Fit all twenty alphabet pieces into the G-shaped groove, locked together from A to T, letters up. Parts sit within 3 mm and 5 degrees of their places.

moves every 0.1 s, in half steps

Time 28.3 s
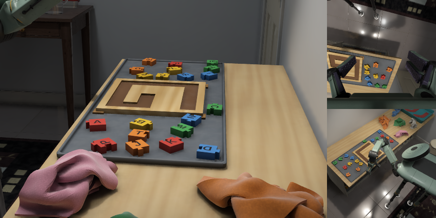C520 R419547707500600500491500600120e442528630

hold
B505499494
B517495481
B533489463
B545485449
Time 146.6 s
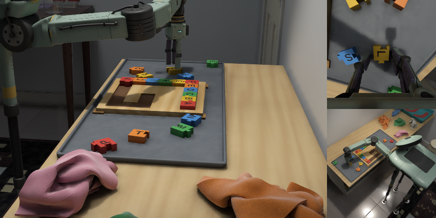C520 R513618701500600500468500595054e484567617

R499518498
R499516498
R501510497500500500479
R502506499
R500504500
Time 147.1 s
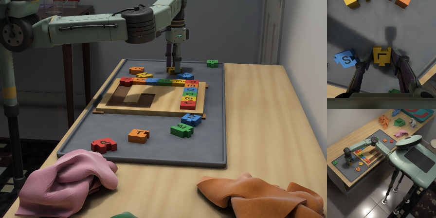C520 R513621701500600500468500595046e484568616

hold
hold
hold
hold
hold
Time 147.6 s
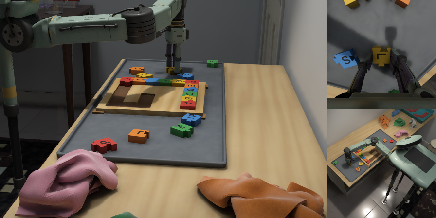C520 R513621701500600500468500595042e484568616

R500498500
R498488501
R497472499
R496454498
R496446493
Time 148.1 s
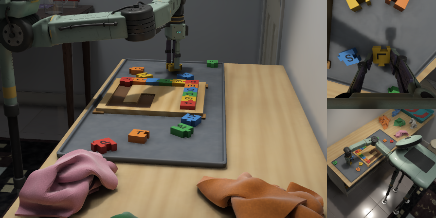C520 R512616701500600500468500595042e483566616

R494450490
R492464486
R493480493
R498492497
hold
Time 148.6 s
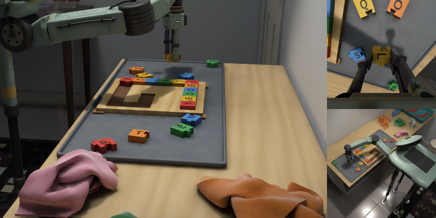C520 R511608699500600500468500595042e482561614

hold
R495502496500504500500
R491502489500512500500
R481500472500530500500
R467500454500550500500
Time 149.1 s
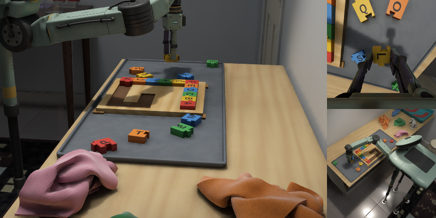C520 R509608696500600500478500598042e482561611

R450500437500568500500e482500429
R439502423499582503500
R436502418499588503500
R434502416499592503500
R436500418501592502500
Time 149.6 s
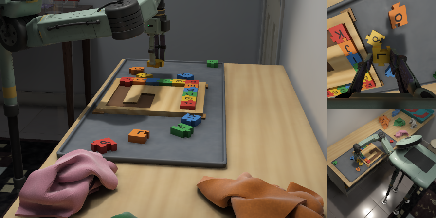C520 R494608677501600500548499588042e474559590

R436500415501592502500
R437504416499590503500
R437508416499592503500
R441510419499588503500
R447512420499582503500
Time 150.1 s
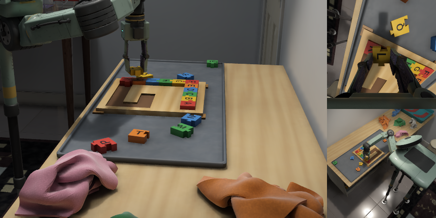C520 R477610656501600500597499525042e457554567

R457514437499564503500
R468514456498546501500
R484510477498524501500
R495508491500510500500
R499504498
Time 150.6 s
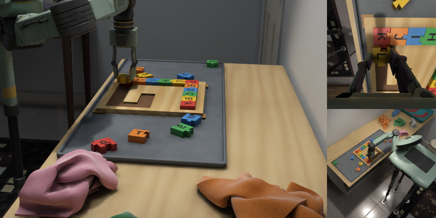C520 R470613646500600500599500489042e446553558

hold
hold
hold
R503502501
R503504501
R501508502
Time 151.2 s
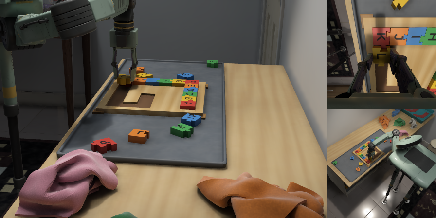C520 R471614646500600500599500489042e446553558

R500510500
hold
hold
hold
R500506500
R500512500
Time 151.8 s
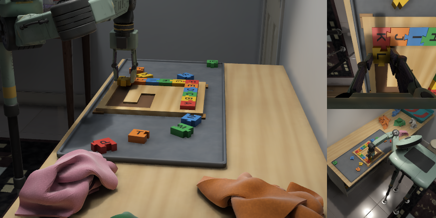C520 R471615646500600500599500489042e447554558

R500514500
R499512498
R499512498
R498512501
R498508501
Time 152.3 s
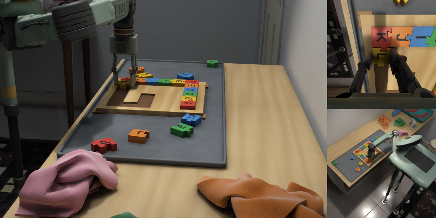C520 R470619645500600500599500489042e447556558

hold
hold
R500502500500500500514
R500502500500500500512
hold
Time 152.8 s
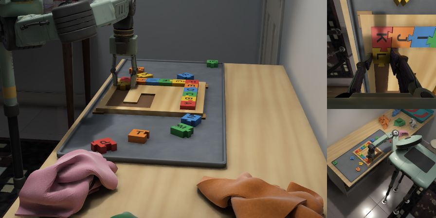C520 R470619646500600500599500489050e447556558

hold
R500498500
R500494500
R500490500
R504482495500498500500
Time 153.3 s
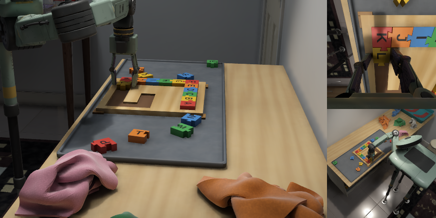C520 R470618646500600500599500489055e447555558

R508474486500496500500
R520470460500488500500
R534470432500480500500
R545476409500474500500
R555482391498468501500
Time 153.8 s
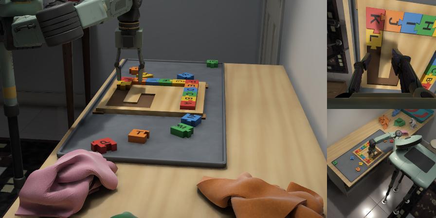C520 R477611633501600501600499502054e437557551

R560490379498464501500
R559494375500464500500
R560498376500464500500e447502478
R562500383497464499500e462488488
R562502383496464498500
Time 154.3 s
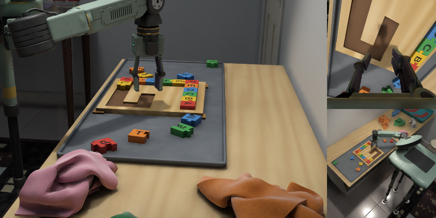C520 R492609601499600501594500534054e423561544

R562504380499464498500
R564506379499464498500
R564508381497464499500
R562512383496464498500
R560516388496466498500
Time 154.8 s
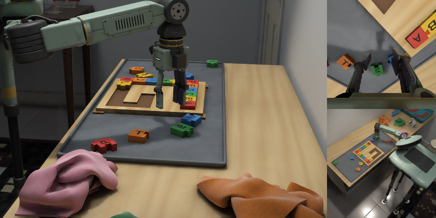C520 R508611570499600501578500563054e423566544

R550520409497474499500
R534522437497482499500
R520518464498488497500
R509514485
hold
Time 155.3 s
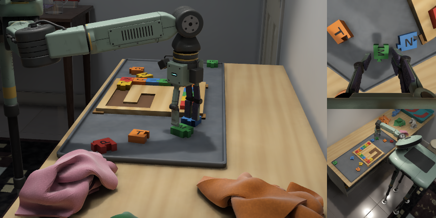C520 R516616555500600501567499574054e427568545

hold
hold
hold
hold
R498508501
R497518502
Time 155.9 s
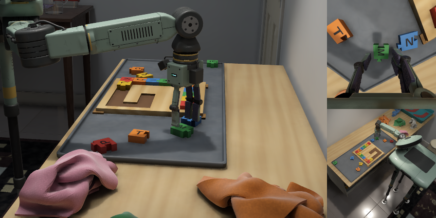C520 R516616555500600500568500574054e427568545

R497522502
R498520501
R498516501
R498512501500500500479
R500506500
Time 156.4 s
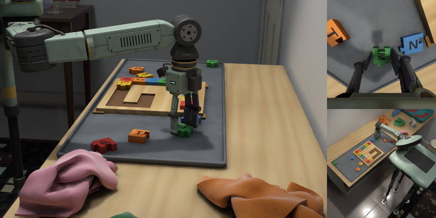C520 R515621555500600500568499574054e426571544

hold
R500502500
hold
hold
hold
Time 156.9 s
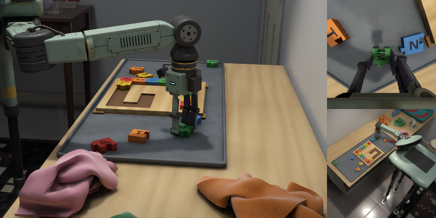C520 R515621555501600500568499574043e426571544

hold
R500500500
R500488500
R499474503
R499456505
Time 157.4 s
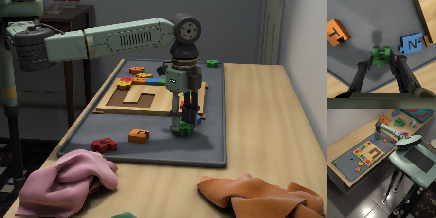C520 R515619555501600500568499574042e426570544

R496448509
R493450511
R492462514
R495480510
R498492504
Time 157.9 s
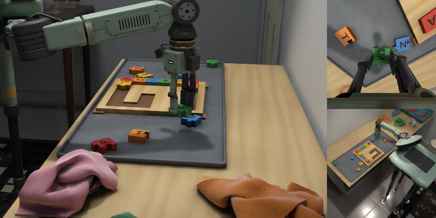C520 R513608558501600500568499574042e425564545

R500500500
hold
hold
hold
R496500505500502500500
R491500515500506500500e490482499
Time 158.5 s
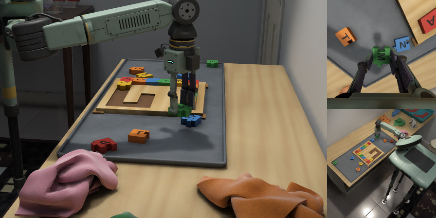C520 R513608558500600500568500573042e425564545

R475500539500514500500e480470498
R462498565500522500500e475472497
R447500593501532502500e474482495
R438500610501538502500e479484496
R432500619501542502500
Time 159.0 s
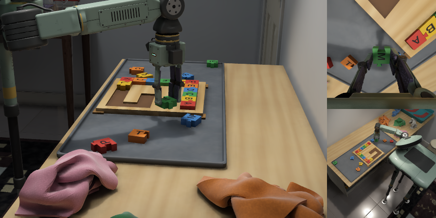C520 R503608577500600499583500556042e419558544

R431498622503542501500
R430496623503542501500
R428496624503544501500
R430500620503542501500e523486511
R430506620503542501500
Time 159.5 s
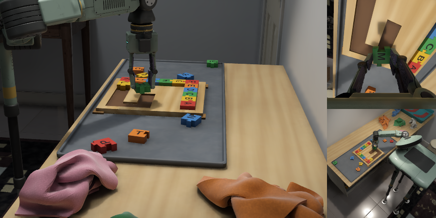C520 R485608609501600499598499521042e420552546

R430512620501540502500
R435514608501538502500
R445516587503532501500
R464514560503522501500e537504515
R482512532
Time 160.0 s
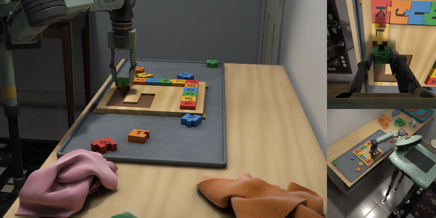C520 R470612633501600499600499491042e431545552

R494510513503504501500
hold
hold
hold
hold
R502502499
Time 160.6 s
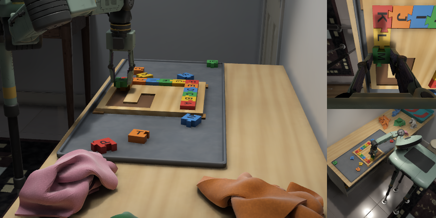C520 R469613635500600501599500489042e432547552

R502504499
R502508499
R500510500
R500508500
hold
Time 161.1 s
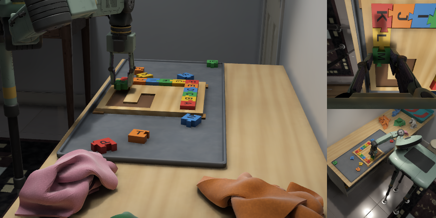C520 R469615635500600501599500489042e433548552

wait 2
R500506500
R500512500
R500514500
R500512500
R501512502
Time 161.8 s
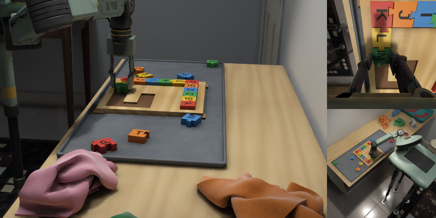C520 R469617635500600501599500489042e433549552

R501512502
R500508500
hold
hold
R500502500498500501514
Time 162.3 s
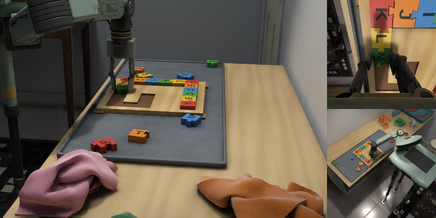C520 R469619635500600500599500489042e434549552

R500502500498500501511
hold
hold
hold
hold
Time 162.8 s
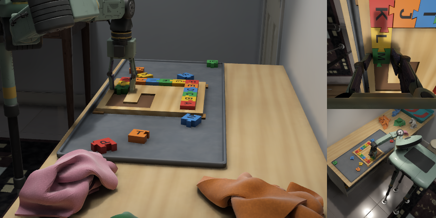C520 R469619635500600500599500489053e434549552

R500496500
R500492500
R503484498
R507474493500502500500
R519470477500504500500
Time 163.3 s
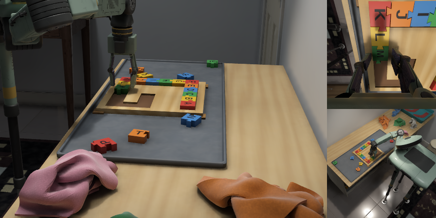C520 R470615634500600500599500489053e433548552

R535470458500508500500
R555476436500512500500
R572480418500514500500
R579488410500514500500
R582494403500516500500
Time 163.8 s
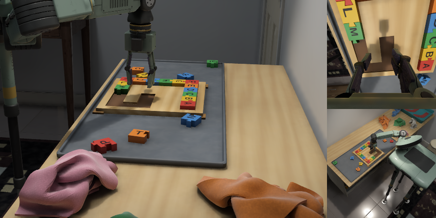C520 R487610615500600501597500478053e426549548

R583500402499518498500
R582502403499518498500
R581504406499516498500
R581506406497516499500
R582512408497516499500
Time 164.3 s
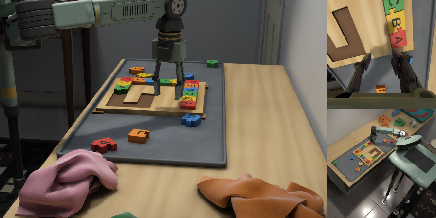C520 R508610589499600501593501463053e427553548

R580516412499516498500
R568520423499514498500
R549522442496510498500
R530520465496506498500
R516516483
